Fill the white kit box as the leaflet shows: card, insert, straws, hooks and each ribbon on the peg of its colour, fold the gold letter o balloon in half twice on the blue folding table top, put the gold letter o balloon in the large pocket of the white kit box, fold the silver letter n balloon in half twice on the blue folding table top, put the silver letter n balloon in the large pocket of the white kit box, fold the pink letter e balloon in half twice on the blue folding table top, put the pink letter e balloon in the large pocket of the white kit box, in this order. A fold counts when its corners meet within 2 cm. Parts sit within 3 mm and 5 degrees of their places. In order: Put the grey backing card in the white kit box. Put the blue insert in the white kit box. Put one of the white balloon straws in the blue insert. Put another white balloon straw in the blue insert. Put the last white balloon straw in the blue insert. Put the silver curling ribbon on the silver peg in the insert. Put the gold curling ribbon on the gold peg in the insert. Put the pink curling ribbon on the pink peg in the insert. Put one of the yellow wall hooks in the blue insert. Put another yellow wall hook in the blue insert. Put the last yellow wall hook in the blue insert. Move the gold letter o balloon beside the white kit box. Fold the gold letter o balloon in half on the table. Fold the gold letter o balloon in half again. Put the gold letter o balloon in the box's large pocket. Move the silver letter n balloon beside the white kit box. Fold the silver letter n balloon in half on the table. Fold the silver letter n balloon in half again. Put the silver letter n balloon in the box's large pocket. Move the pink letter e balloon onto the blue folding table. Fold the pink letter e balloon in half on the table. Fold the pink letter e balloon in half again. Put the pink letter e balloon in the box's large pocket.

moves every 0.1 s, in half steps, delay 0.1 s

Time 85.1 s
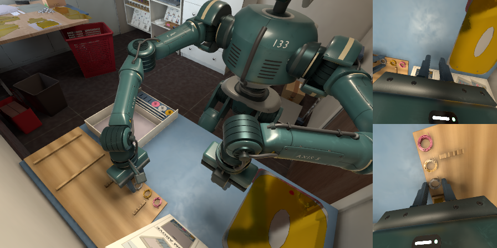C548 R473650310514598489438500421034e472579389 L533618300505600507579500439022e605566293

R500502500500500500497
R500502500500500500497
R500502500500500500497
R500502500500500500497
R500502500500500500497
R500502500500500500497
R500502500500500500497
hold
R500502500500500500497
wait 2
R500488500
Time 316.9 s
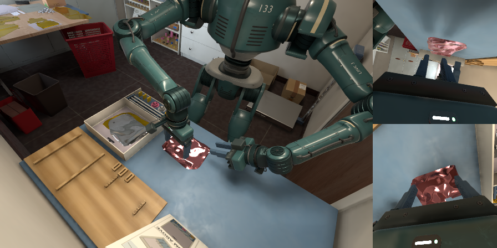C548 R506639343502600497430504571094e460569403 L537636340433553552439500421030e639578336

R527484519506478506500
R513492511504488502500
R505498504
hold
hold
hold
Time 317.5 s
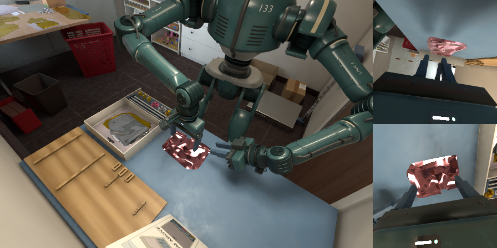C548 R510637346500600500423500564094e462567401 L537636340433553552439500421030e639578336

hold
R497504502506500494460
R492506507514500489460
R488508512522498482460
R485510514528498476460
R483510515531498474460
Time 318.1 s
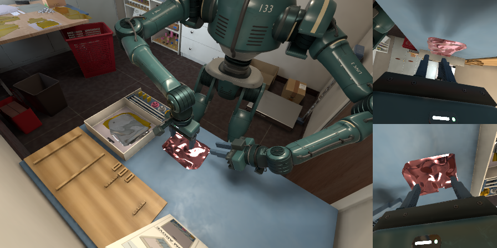C548 R507638348512598515422500563066e462570402 L537636341433553552439500421030e639578336

R483510515533498473464
R483508515533498473500
R480508514533498473500
R480508514533498473500
R482508513532498476500
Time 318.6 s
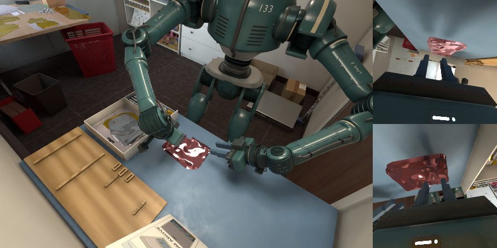C548 R502641352535582545421500562030e469577399 L537636340433553552439500421030e639578336

R486506511524498481500
R490504506516500488500
R493502504509500495500
hold
hold
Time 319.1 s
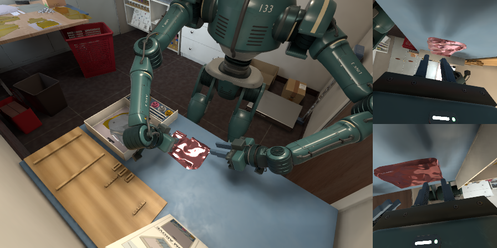C548 R500642354543571556421500561030e477580395 L537636340433553552439500421030e639578336

R498500497494500506482
R495502496487500510500
R492502495480500517500
R490500492473500521500
R491500489468500524500
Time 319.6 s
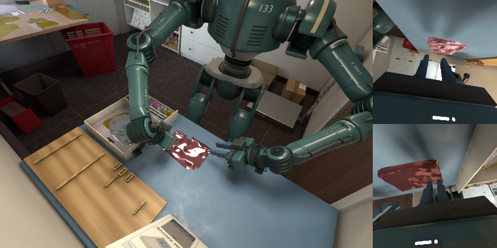C548 R498642353534583545421500561012e468577400 L537636340433553552439500421030e639578336

R488500488468502524500
R488500488468502524500
R488498488468500524500
R489498490469500526500
R488498488470500525500
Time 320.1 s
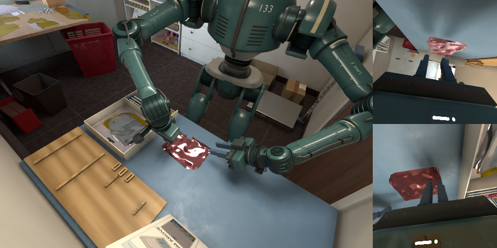C548 R495642350512598516421500561012e457570407 L537636341433553552439500421030e639578336

R490502492475500520500
R491506493479500515500
R493516497489500509500
R496520500495500503500
R498516501
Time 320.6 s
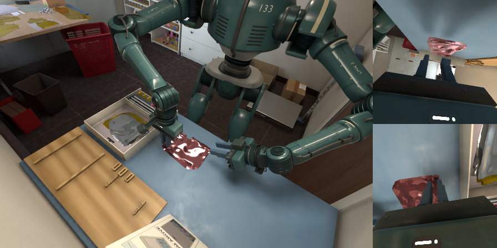C548 R493644348500600500421500561012e455570409 L537636340433553552439500421030e639578336

hold
R500504500
R500508500
R497512502
R494514506
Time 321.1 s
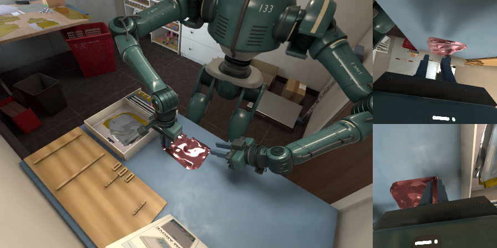C548 R493647349500600500421500561012e455571410 L537636340433553552439500421030e639578336

R492516507
R493516504
R497516502
R498516501
R500514500
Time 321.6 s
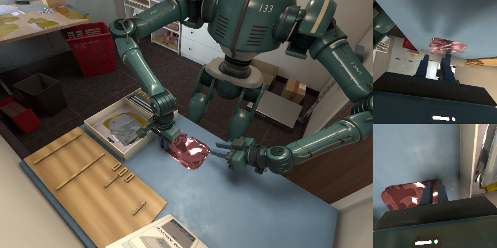C548 R492651350500600500421500561012e455573410 L537636340433553552439500421030e639578336

R500512500
hold
hold
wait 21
R501494502
R500480500
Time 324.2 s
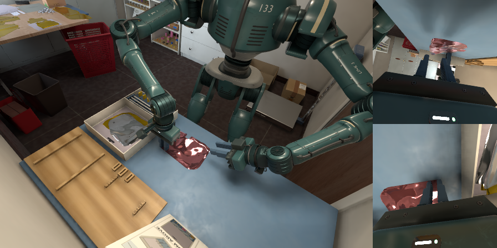C548 R492652350500600499421501561012e455573411 L537636341433553552439500421030e639578336

R499466498
R502458499
R502462499
R500470500
R500482500
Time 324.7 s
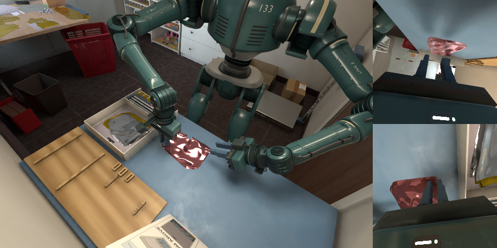C548 R492643349500600499421501561012e453568411 L537636340433553552439500421030e639578336

hold
hold
hold
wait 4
R501502502500492500526
R502502503500482500500
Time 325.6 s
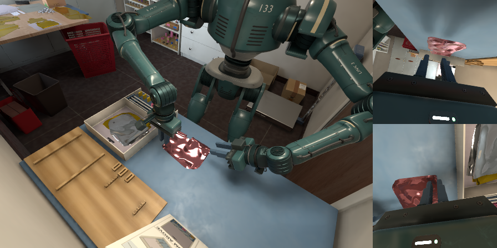C548 R492641349500600500420501560013e453568411 L537636340433553552439500421030e639578336

R502500503500470500500
R502500503500460500500
R503500505500456500500
R503502505500456500500
R503502505500458500500
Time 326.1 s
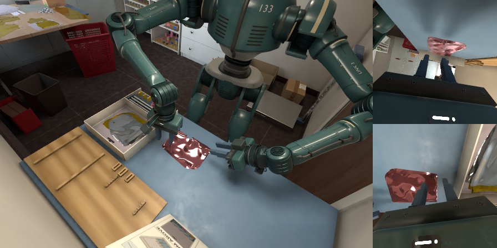C548 R493641351500600500405500531038e453568411 L537636340433553552439500421030e639578336

R503500505500456500500e499490498
R503500505500456500500
R503500505500456500500
R503502505500456500500
R503500505498458501500
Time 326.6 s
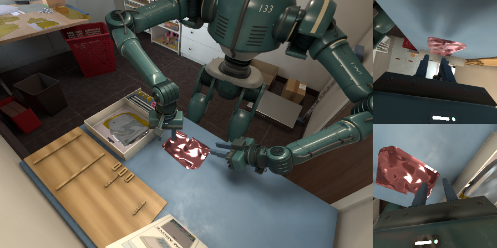C548 R494642352500600500401500489038e452566411 L537636341433553552439500421030e639578336

R503500505498458501500
R502500503500456500500
R502500503500456500500
R503502505500456500500
R503502505500456500500
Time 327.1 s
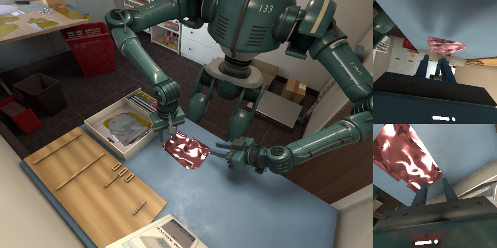C548 R494642353500600499414499449038e452566411 L537636340433553552439500421030e639578336

R503502505500458500500
R503504505500460500500
R500508504500466500500
R499520503500480500500
R499530503500496500500
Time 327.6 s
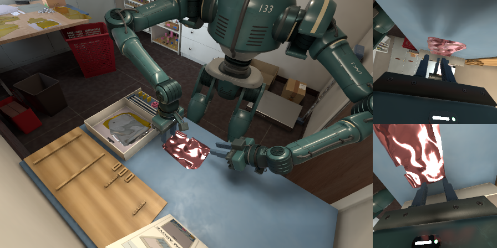C548 R495643355500600499438499422038e452566412 L537636340433553552439500421030e639578336

R498526504500506500500
R496518505500510500500
R495518503500510500500
R495520503500508500500
R497520502
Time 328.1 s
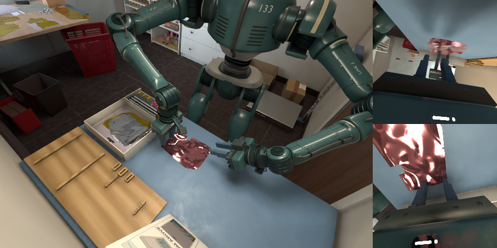C548 R494650355500600499434499425038e452570412 L537636341433553552439500421030e639578336

R498518501
R500510500
hold
hold
hold
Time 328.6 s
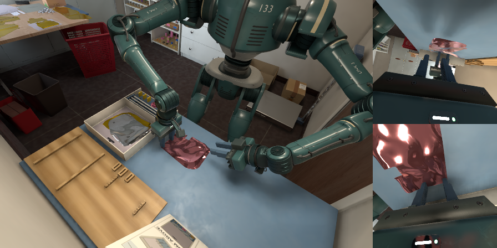C548 R494652356500600499433500426038e452571412 L537636341433553552439500421030e639578336

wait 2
R500504500
R500498500
R500490500e497484499
R500478500e496480500
R500464500
R498454501
R500456500
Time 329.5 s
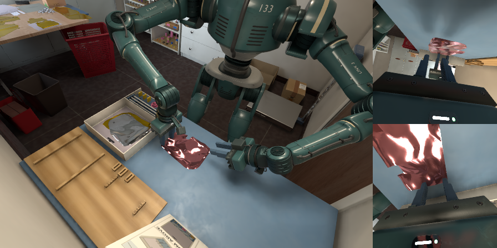C548 R494646356500600499433499426038e451566413 L537636340433553552439500421030e639578336

R500468500
R502484499
R500494500
hold
hold
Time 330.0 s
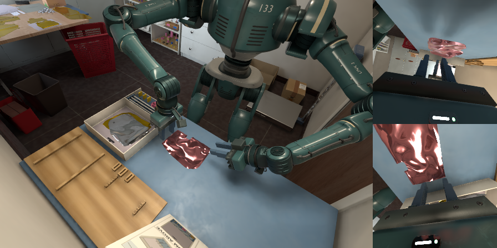C548 R494640356500600499433499426038e451564413 L537636340433553552439500421030e639578336

hold
R503500498500508500540
R509500495500518500540
R515500491500530500540
R521498488500538500540
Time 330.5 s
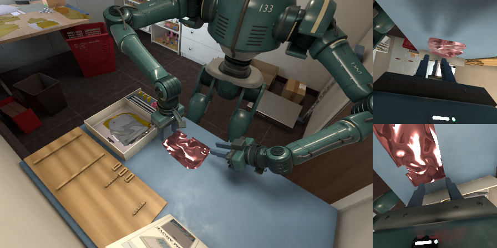C548 R496640355500600499423499436061e452564412 L537636341433553552439500421030e639578336

R521498488500542500533
R521498488500542500500
R521498488500542500500
R522496487500542500500
R523496488500542500500
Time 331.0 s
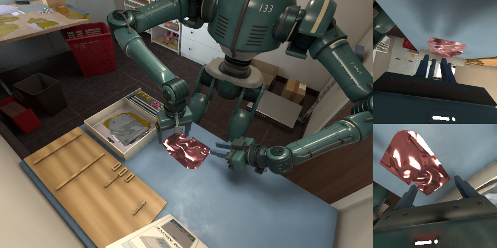C548 R502639351500600500404499471094e456566407 L537636340433553552439500421030e639578336

R523498488500544500500
R521498488500544500500
R521496488500542500500
R521496488500542500500
R522498487500542500500
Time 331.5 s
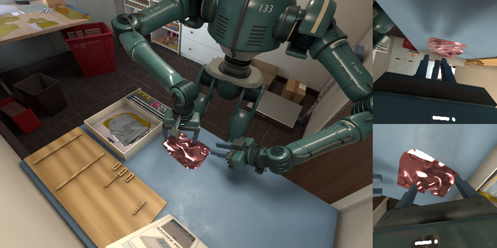C548 R507638348500600500401500513094e460567403 L537636340433553552439500421030e639578336

R522498487500542500500
R522498487500542500500
R522498489500542500500e517498485
R522498489500544500500e517496485
R521496488500544500500
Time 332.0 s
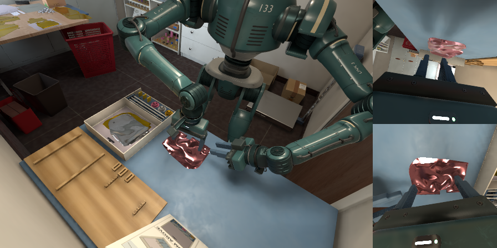C548 R514637344500600500414500552094e465567399 L537636341433553552439500421030e639578336

R521496488500540500500
R515498491500530500500
R512500493500520500500
R505500497500510500500
hold
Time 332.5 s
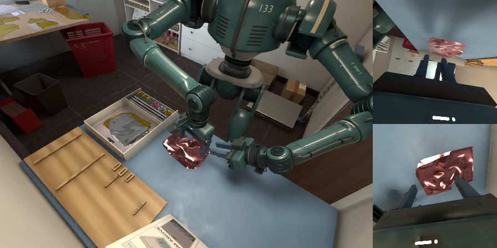C548 R517637342500600500430500571094e468568396 L537636340433553552439500421030e639578336

hold
hold
R502506515500494500500
R503512533500488500500
R505520555500480500500
R508526568501476502500
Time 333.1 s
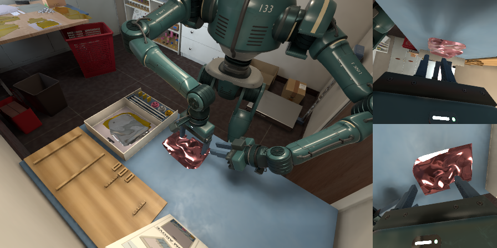C548 R518639347500600500426500567094e465569399 L537636340433553552439500421030e639578336

R507534554501480502500
R505538532502488499500
R502532515502494499500
R500524504500496500500
R504522502500494500500
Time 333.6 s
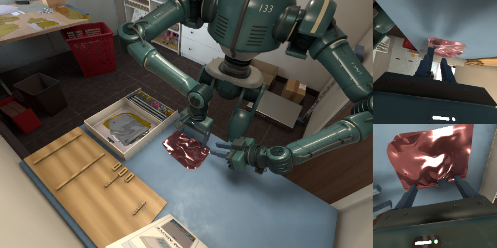C548 R519647357499600500417499556094e463573402 L537636340433553552439500421030e639578336

R504522502500494500500
R502522503500496500500
R501522502500498500500
R501512502500498500500
hold
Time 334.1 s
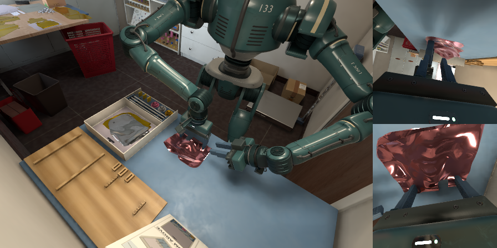C548 R520652358499600500415499553093e464575402 L537636341433553552439500421030e639578336

hold
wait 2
R501502502
R501494502
R501480502
R499466498
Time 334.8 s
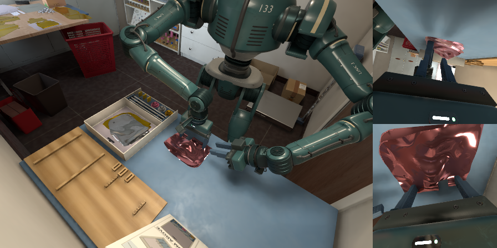C548 R520650358499600500415499552094e464574401 L537636340433553552439500421030e639578336

R497454488500506500500
R496448474500512500500
R493456449500522500500
R490472429499530498500
R492484440499528498500
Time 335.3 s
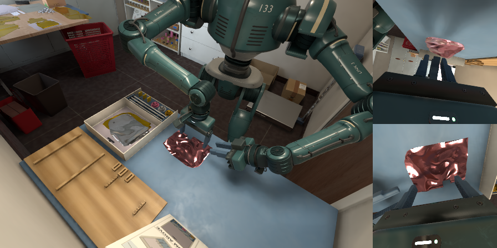C548 R518638347499600500424499565094e466569398 L537636340433553552439500421030e639578336

R495488461499518498500
R498494480
R499498494500502500500
hold
hold
R486504499498496501500
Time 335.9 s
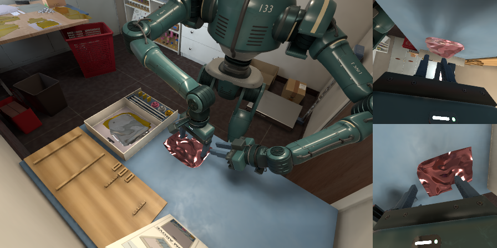C548 R518637342500600500430500571094e468568397 L537636340433553552439500421030e639578336

R469508502500490500500
R454514504501482502500
R446522504501478502500
R462530502501486502500
R482536501500494500500
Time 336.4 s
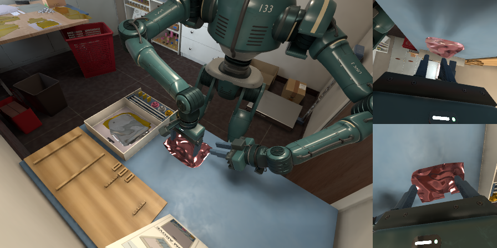C548 R507641343499600501421499562094e464570400 L537636341433553552439500421030e639578336

R493534500
R493530500
R496528500
R496526500
R497522499
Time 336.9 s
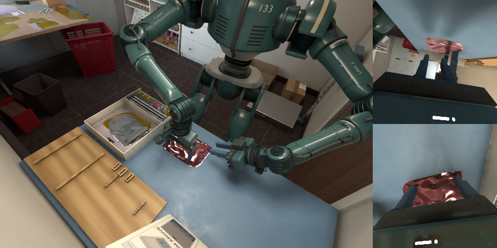C548 R505649343499600501420499560094e464574401 L537636341433553552439500421030e639578336

R500516500
R500508500
hold
R498496501
R498484501
